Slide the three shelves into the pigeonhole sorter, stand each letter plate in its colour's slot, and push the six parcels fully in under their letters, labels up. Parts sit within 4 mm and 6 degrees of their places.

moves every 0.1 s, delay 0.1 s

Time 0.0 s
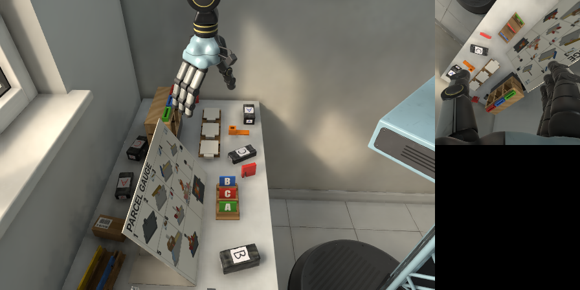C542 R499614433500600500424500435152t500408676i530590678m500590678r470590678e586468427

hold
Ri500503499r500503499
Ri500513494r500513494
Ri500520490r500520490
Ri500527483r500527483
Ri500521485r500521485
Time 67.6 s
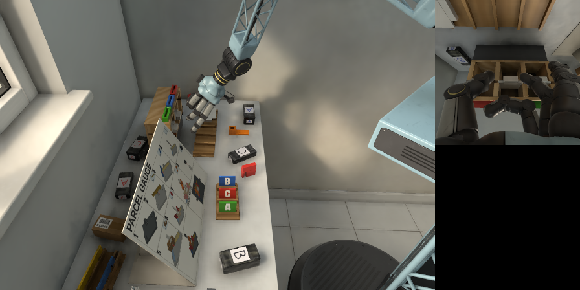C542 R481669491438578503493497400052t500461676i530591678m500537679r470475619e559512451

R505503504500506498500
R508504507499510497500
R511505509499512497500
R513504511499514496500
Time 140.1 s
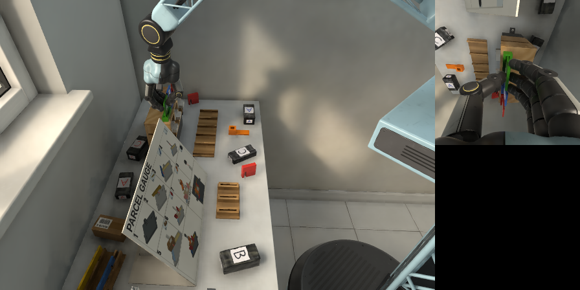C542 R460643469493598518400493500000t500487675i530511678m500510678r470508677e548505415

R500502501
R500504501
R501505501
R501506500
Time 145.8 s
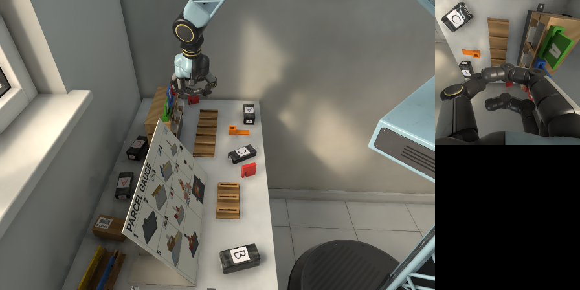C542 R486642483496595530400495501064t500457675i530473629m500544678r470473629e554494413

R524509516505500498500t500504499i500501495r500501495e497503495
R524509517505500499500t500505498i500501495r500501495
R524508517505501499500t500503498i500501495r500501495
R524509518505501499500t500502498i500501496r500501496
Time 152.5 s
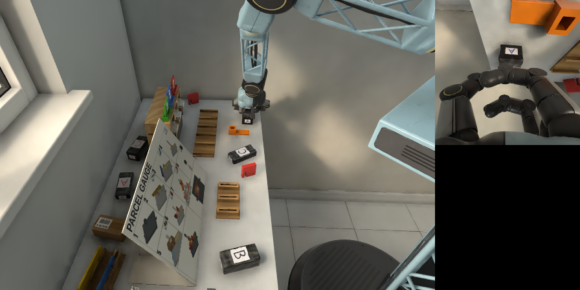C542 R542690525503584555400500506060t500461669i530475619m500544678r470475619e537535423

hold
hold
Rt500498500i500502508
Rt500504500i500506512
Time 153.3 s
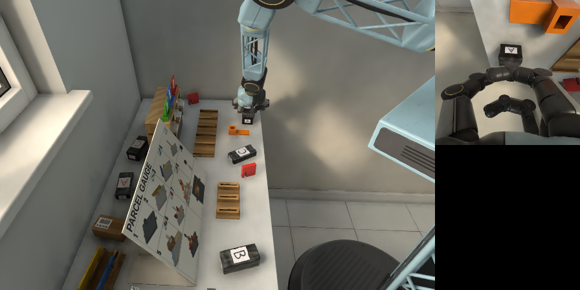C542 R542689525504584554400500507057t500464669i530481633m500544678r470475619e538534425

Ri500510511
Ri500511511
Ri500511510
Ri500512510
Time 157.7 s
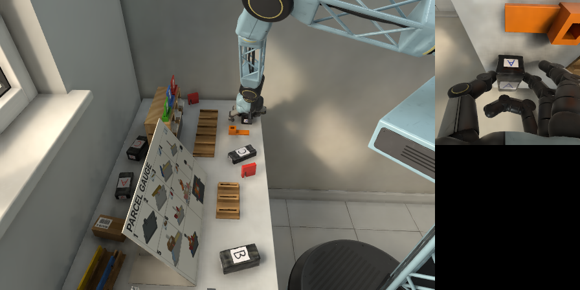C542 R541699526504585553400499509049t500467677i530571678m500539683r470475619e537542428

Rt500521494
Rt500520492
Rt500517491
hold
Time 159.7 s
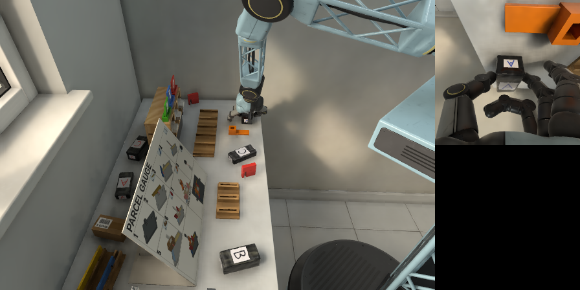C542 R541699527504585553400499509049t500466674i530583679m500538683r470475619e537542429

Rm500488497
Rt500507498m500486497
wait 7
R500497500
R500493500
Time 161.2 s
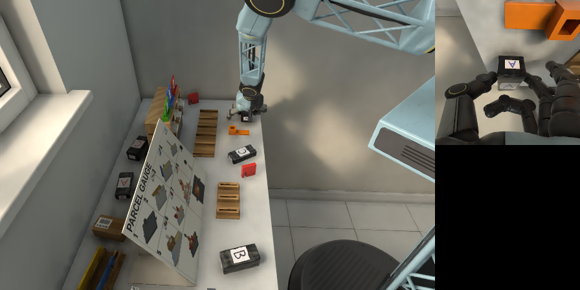C542 R541695526504585552400499509049t500468674i530586678m500539682r470475619e538539428

R499487499
R499491500
R500495500
hold
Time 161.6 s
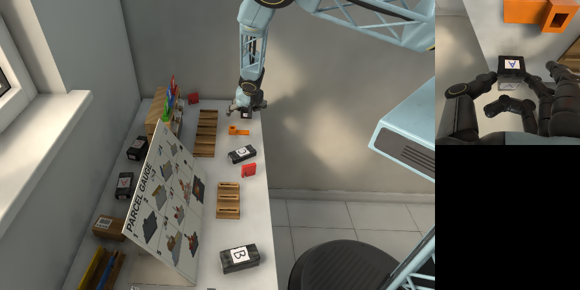C542 R540690526504585552400499509049t500468674i530586678m500539682r470475619e539534427

hold
hold
R498497496500496500500
R495494490500492500500
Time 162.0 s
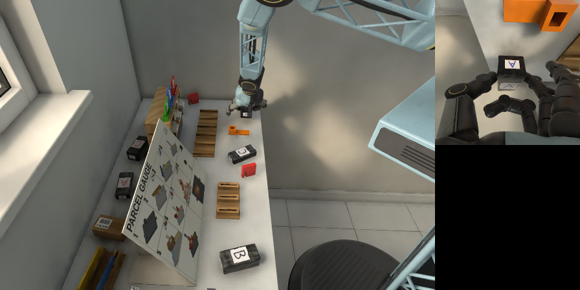C542 R540690526504585552400500509049t500468674i530586678m500539682r470475619e539533427

R492489484500487500500
R490487480501484500500
R487485478501481500500
R486485476501481500500
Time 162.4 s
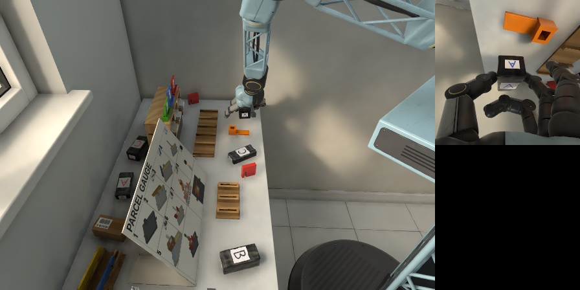C542 R536686519494585553401500490049t500468674i530586678m500539682r470475619e539529423

R486485475500481500500
R486486475500481500500
R485489476500481501500
R485494476500481502500
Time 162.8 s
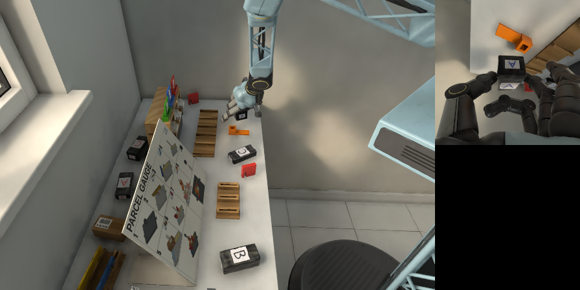C542 R530680509481585550407500464049t500468674i530586678m500539682r470475619e540522416

R485498477500481502500
R485499477500481501500
R485499477500481501500
R485498477499481502500
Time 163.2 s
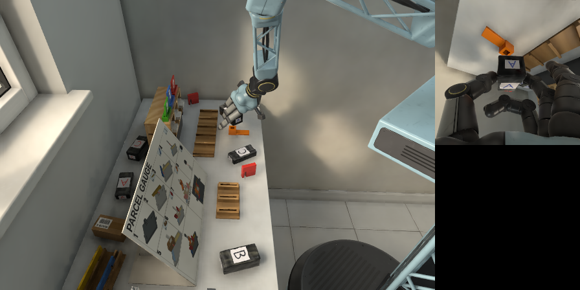C542 R523679499467584543420499440049t500468674i530586678m500539682r470475619e540520413

R486499478499481502500
R485499478499481502500
R485499476499481502500
R485498476499481502500
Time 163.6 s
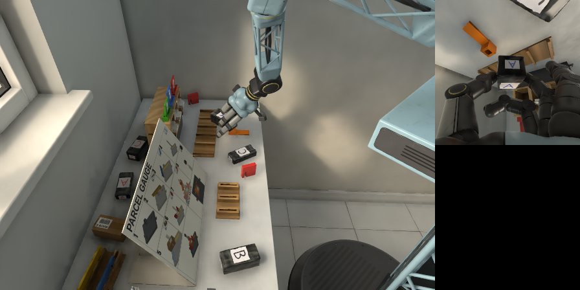C542 R517678489455583532439497421049t500468674i530586678m500539682r470475619e540519412

R486498477499481502500
R485498478499481502500
R482499480499481501500
R477500482500482501500
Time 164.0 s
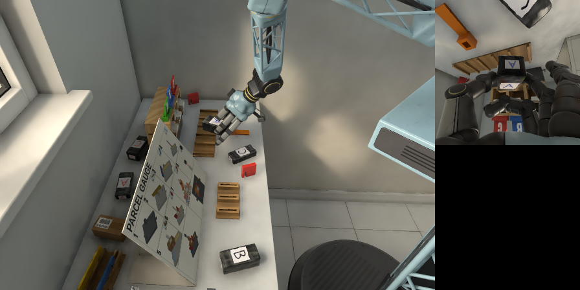C542 R511678480447583518461495408049t500468674i530586678m500539682r470475619e540519412

R472500485500483502500
R470501487499483501500
R469501489499484501500
R470501489499484501500
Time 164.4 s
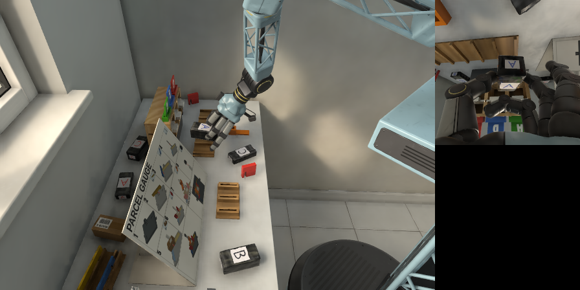C542 R499678473443582504485495401049t500468674i530586678m500539682r470475619e540520414

R475501490499487501500
R482500493499491501500
R491500497500495501500
hold
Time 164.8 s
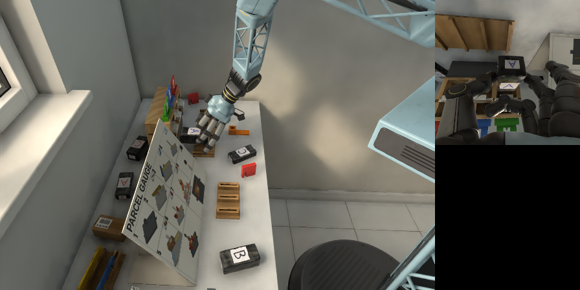C542 R490679470442582494501493400049t500468674i530586678m500539682r470475619e540522416

hold
hold
R498499500
R494499500
R490500500
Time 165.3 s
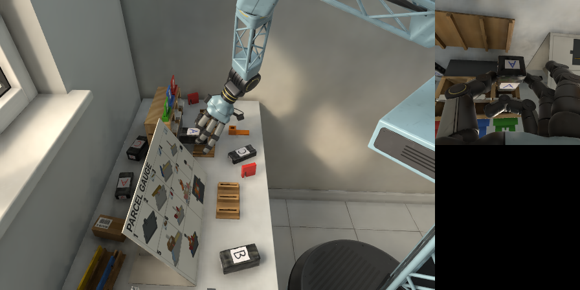C542 R490679469442581494502494400049t500468674i530586678m500539682r470475619e540522416

R488500501
R487500501
R486499500
R487499499
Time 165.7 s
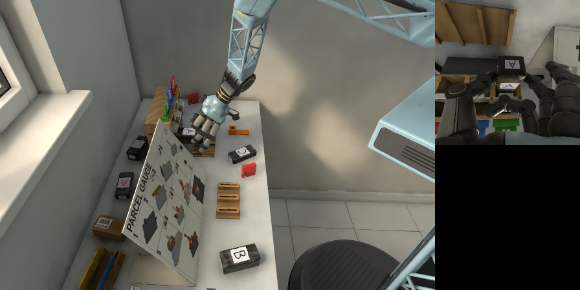C542 R485679470442581494502494400049t500468674i530586678m500539682r470475619e540523416

R487499499
R487499500
R486500501
R486500501e498505498
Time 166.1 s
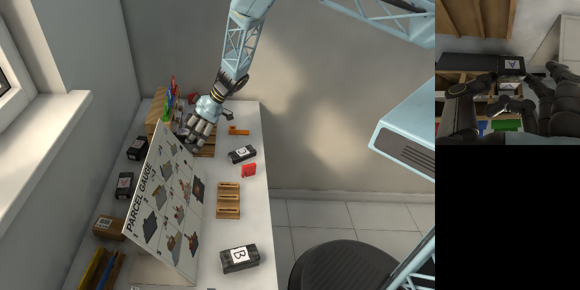C542 R479679469442581494502494400049t500468674i530586678m500539682r470475619e539524416

R487500501e498505498
R488499500e498504498
R487498501
R487500501
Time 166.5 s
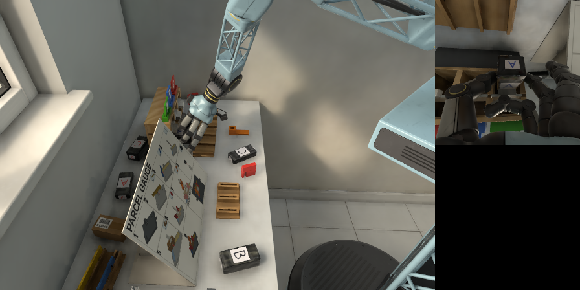C542 R474679470442581494502494400049t500468674i530586678m500539682r470475619e539526416

R487502502
R491503501
R494502501
R494501500i500501500
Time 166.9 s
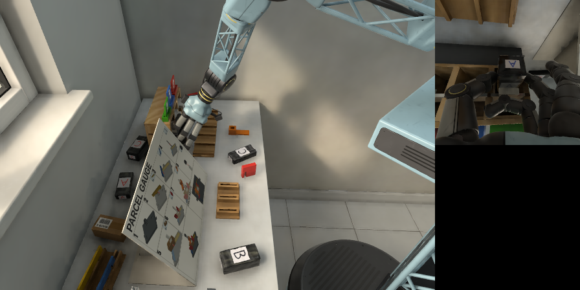C542 R470680470443582494502494400048t500468673i530586678m500540682r470475619e538527416

Rt500505499
hold
Rm500486497
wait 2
R495502499
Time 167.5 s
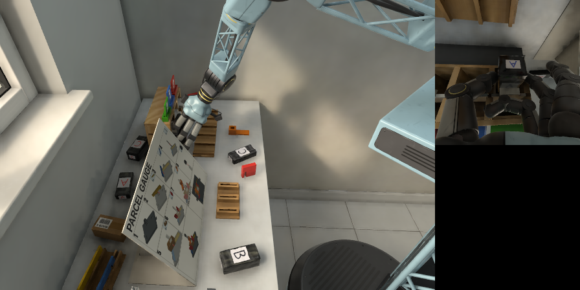C542 R469680470443582495501494400048t500469673i530587678m500541682r470475619e538528416

R495502498500499501500
R495503497500500501500
R496504496
R496504496499500500500
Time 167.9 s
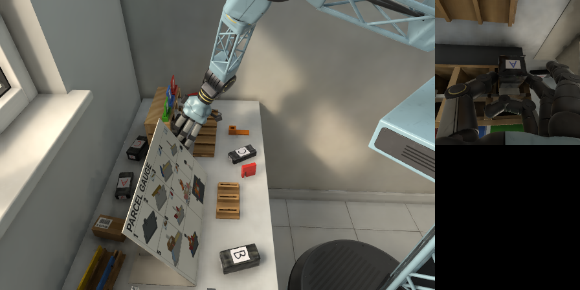C542 R469680470442581496499494400048t500469673i530587678m500541682r470475619e538528416

R496505497m500487498
hold
Rm500488498
hold
Rm500488497
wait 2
R496503497m500487498
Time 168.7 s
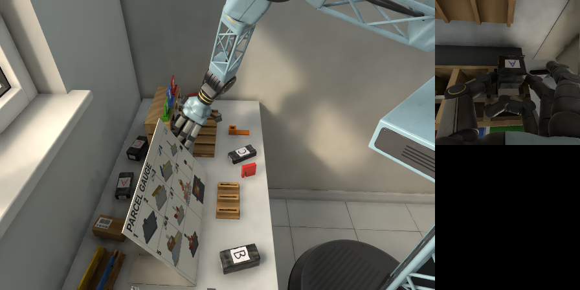C542 R469680470442582496498494400049t500468673i530587678m500540681r470475619e538528415

R495503498r500499499
R494502498
R493502498m500487497
hold
R493501498500499501500
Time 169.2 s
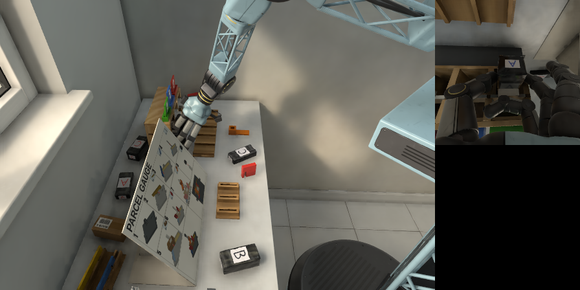C542 R469680470443582496498494400049t500468673i530587678m500540680r470474618e538528415

Rr500501501
Rm500488498
R493501498
hold
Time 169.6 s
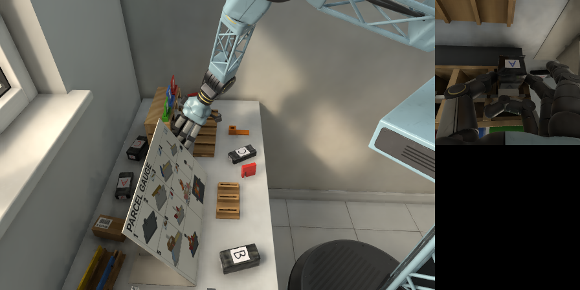C542 R469680470443582496498494400049t500468673i530587678m500540680r470475619e538528415

hold
R494501498
R495501499
Rm499488497
R496501500t500506499
R497501500m499488497r500499499
Rm499488498
Rm499488498
Rm499488498
Rm499488497
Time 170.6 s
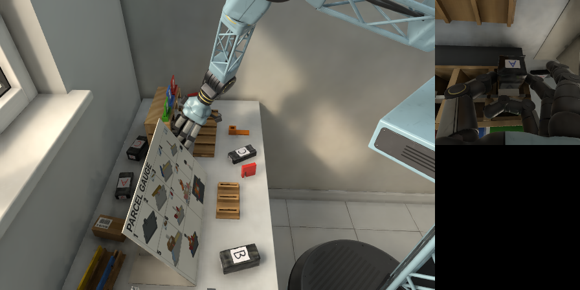C542 R469680470442582496498494400049t500469672i530587678m500541680r470474618e538528415

Rm499488498r500501501
Rm499488498
Rt500496500m500510500
Rt500495500m500516500
Rt500493501m500516500
Rt500492502m500505500r500500501
Rt500491502m500495500
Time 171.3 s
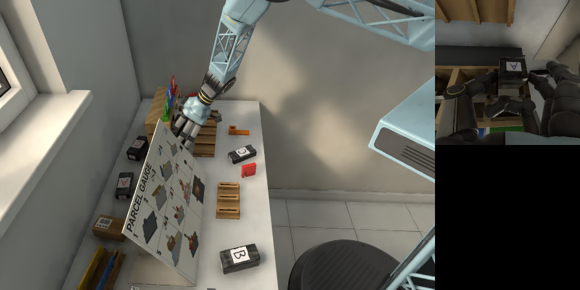C542 R469680470442582496498494400063t500468672i530587678m500554680r470475619e538528415

Rt500491503m500492500
Rm500493500
R497500501t500493503
Rt500495503
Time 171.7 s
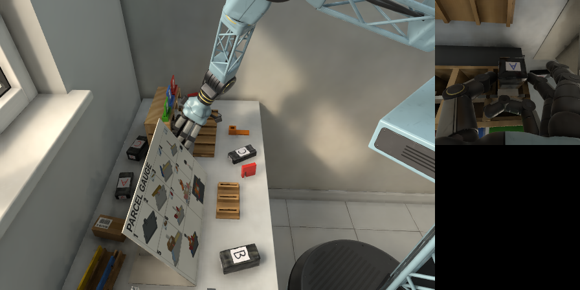C542 R469680470442582496498493400060t500465673i530587678m500549680r470475619e538528415

Rt500497502
Rt500499501
Rt500499500
Rt500500499
Rt500500499
R500500499t500500499r500500499
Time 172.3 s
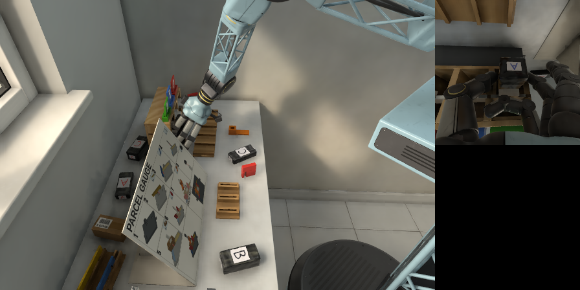C542 R469680470442582496498494400057t500467673i530587678m500547680r470475619e538528415

R504499499t500500499
R509499499t500500499
R514500499t500497501m500500499
R516500499t500494503m500501499
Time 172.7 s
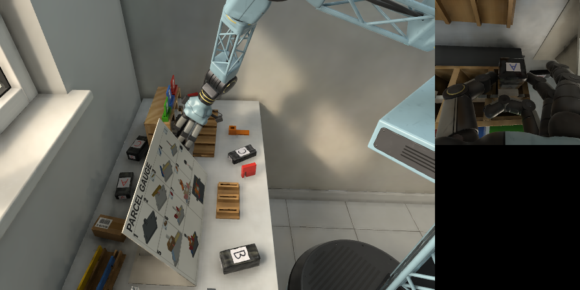C542 R470680470442581495499494400057t500467672i530587678m500547680r470475619e538527415

R516500499t500494504
R516499499t500495503m500501499
R517500499
R516502498502501500500
